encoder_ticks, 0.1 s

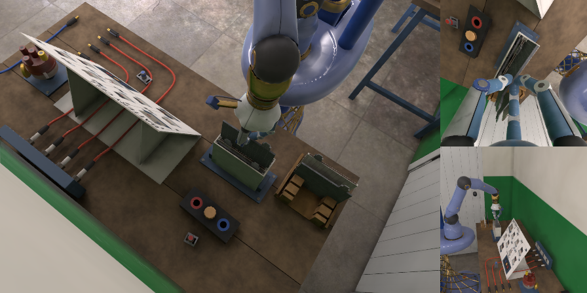R joints 43 25 71 113 -28 59 -140, 443 102 1011, 3 1 -100, -100 0 -3, 0, tips 0 -10 146, 5 4 145, -5 4 145. Torso joints 530. Base. Camera 758 193 1629, -37 -19 -91, -58 81 7
2541,2335,2855,3334,1732,2724,453,0,0,-10,146,5,4,145,-5,4,145,530,0,0,2048

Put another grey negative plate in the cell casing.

2536,2338,2850,3340,1726,2715,457,18,0,10,134,-18,-10,126,17,-10,127,530,0,0,2048
